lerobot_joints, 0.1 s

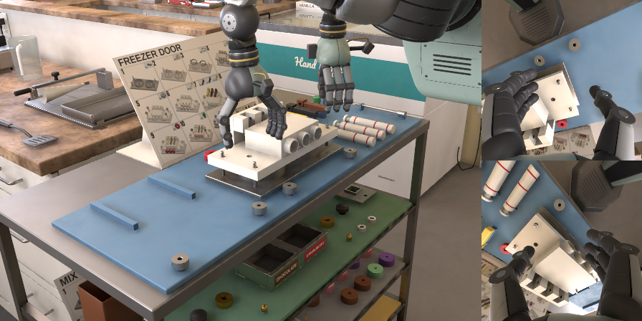R joints 112 26 -112 126 -69 8 46, 405 -96 174, 0 0 -100, -78 62 0, 82, tips 0 -55 146, 23 47 147, 0 45 147, -23 47 147. L joints 109 35 -114 119 -71 13 55, 431 157 160, -10 -1 -100, 44 90 -5, 84, tips 0 56 145, 23 -47 147, 0 -46 147, -23 -47 147. Torso joints 855. Base. Camera -231 930 566, 61 -67 -42, -75 -66 -4
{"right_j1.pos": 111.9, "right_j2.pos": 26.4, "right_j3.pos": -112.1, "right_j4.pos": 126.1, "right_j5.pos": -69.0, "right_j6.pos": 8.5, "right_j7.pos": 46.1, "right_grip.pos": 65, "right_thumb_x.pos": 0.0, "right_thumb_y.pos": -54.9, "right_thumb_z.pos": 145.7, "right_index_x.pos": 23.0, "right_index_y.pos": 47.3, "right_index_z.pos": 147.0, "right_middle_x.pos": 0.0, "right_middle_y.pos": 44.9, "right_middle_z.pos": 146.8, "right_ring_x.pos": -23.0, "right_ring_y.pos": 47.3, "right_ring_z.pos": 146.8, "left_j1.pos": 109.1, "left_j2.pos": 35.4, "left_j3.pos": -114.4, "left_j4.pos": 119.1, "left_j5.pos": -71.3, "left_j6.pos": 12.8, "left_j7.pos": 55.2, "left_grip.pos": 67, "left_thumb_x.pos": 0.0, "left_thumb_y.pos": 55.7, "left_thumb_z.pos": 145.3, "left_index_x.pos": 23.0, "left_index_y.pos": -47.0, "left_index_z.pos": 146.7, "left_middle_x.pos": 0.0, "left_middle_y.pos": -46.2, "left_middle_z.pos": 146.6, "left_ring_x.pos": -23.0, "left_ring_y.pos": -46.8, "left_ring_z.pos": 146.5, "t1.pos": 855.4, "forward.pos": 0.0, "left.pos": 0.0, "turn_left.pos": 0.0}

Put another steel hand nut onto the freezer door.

{"right_j1.pos": 108.9, "right_j2.pos": 16.1, "right_j3.pos": -108.9, "right_j4.pos": 121.2, "right_j5.pos": -69.4, "right_j6.pos": 8.3, "right_j7.pos": 65.3, "right_grip.pos": 50, "right_thumb_x.pos": 0.0, "right_thumb_y.pos": -46.3, "right_thumb_z.pos": 144.7, "right_index_x.pos": 23.0, "right_index_y.pos": 36.3, "right_index_z.pos": 147.0, "right_middle_x.pos": 0.0, "right_middle_y.pos": 32.9, "right_middle_z.pos": 146.8, "right_ring_x.pos": -23.0, "right_ring_y.pos": 35.8, "right_ring_z.pos": 146.9, "left_j1.pos": 108.7, "left_j2.pos": 45.3, "left_j3.pos": -116.8, "left_j4.pos": 123.7, "left_j5.pos": -72.4, "left_j6.pos": 8.0, "left_j7.pos": 71.0, "left_grip.pos": 52, "left_thumb_x.pos": 0.0, "left_thumb_y.pos": 47.2, "left_thumb_z.pos": 145.3, "left_index_x.pos": 23.0, "left_index_y.pos": -35.0, "left_index_z.pos": 146.7, "left_middle_x.pos": 0.0, "left_middle_y.pos": -34.2, "left_middle_z.pos": 146.6, "left_ring_x.pos": -23.0, "left_ring_y.pos": -34.7, "left_ring_z.pos": 146.5, "t1.pos": 856.6, "forward.pos": -0.1, "left.pos": -0.2, "turn_left.pos": 0.0}
